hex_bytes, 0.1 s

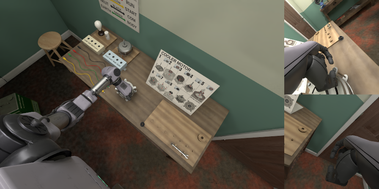R 385 753 -245, 0 100 0, 75 0 66, 8, tips 15 30 109, 22 63 109, 5 43 74, -11 40 66, -27 38 59. L -111 869 324, 7 100 -4, -80 8 60, 8, tips 16 -30 109, 22 -62 110, 5 -44 74, -11 -40 66, -27 -38 59. Base. Head 40 69. Camera 949, 0 93 36, 100 0 0

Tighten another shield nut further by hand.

800800800800800800EA98008008008008008008008008008008008008008008007F3801822800800800EB2800800800800800800800800800800800800800800800800800800800800
